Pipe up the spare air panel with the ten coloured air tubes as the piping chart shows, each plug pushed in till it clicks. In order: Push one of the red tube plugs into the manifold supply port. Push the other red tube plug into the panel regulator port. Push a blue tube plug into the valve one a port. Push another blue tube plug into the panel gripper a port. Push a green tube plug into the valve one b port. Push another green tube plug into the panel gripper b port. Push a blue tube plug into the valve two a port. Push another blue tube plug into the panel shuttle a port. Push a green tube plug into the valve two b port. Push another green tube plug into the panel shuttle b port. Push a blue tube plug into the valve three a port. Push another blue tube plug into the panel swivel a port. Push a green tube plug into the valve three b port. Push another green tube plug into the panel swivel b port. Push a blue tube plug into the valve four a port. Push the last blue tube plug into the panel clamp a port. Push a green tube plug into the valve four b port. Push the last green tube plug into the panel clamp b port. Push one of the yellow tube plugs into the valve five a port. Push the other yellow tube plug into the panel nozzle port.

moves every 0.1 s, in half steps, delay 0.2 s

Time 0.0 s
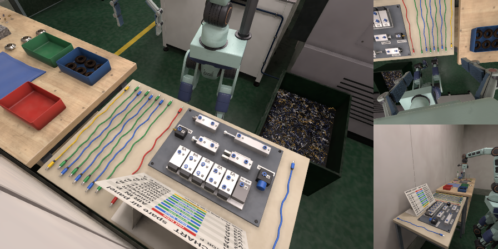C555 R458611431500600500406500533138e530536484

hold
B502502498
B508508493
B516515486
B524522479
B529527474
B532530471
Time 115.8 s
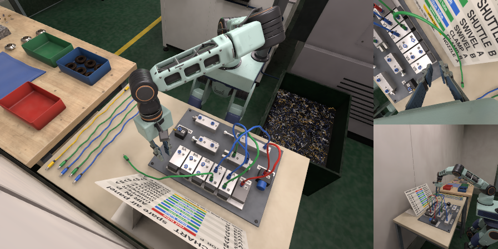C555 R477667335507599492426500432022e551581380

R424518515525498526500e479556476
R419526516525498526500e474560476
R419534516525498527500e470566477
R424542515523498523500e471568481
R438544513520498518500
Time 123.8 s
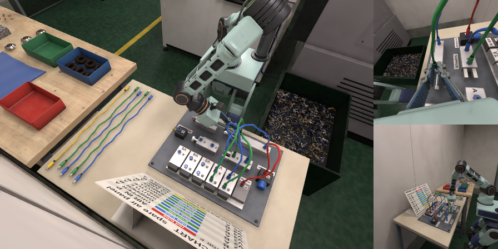C555 R557681367578560481476502403011e553569388

hold
hold
R499502498501500502514
R497502499501500502511
hold
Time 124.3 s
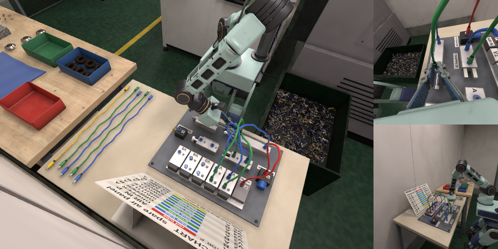C555 R557681367577561482476502403012e553568389

hold
hold
hold
R479480505
R456462510501502502500
R443458519511510505500e488474522
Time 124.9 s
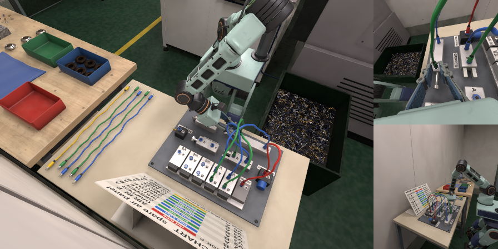C555 R556681367577562482476502403022e553567390

R440464526522516507500e500476522
R447474529527520511500e507478522
R452482530529520511500e512480521
R457486529529520512500e513486515
R455486526529522512500e515490512
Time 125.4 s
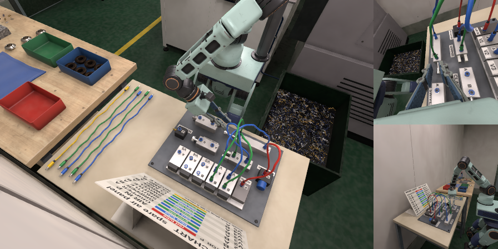C555 R541672373570569483463515408022e553560396

R455486526529522512500e514494507
R453486527529522511500e514498503
R451490528529522511500e512504497
R451494528529522511500e509510492
R453494527529520511500e507514486
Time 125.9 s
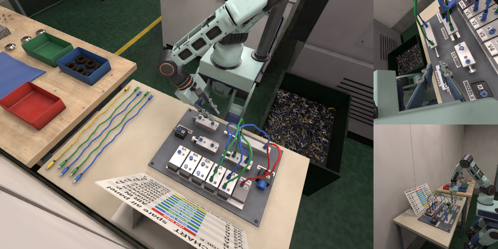C555 R527668382558581491440534427022e556559398

R452494525529522511500e507518481
R452496525529522511500e503522476
R449500525531522513500e499528474
R449500525529522511500e495532472
R449500527529522511500e490536468
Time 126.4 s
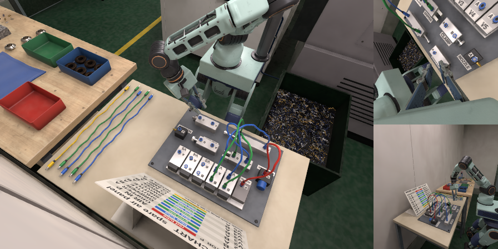C555 R513667389548588503424544452022e557564393

R447504529529522511500e488538467
R449506527529522511500e483540468
R450508526529520511500e482544469
R447508526529520511500e479546468
R446508527531522513500e474548469
